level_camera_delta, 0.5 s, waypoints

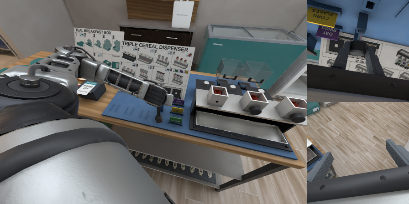R 516 50 -68, 80 53 29, 52 -36 -77, 110. L 43 413 413, 18 74 64, -96 0 27, 33. Base. Head 45 46. Camera 512, 0 72 70, 100 0 0

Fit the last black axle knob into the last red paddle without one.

R500500500 L511446493499510508490 B500500500
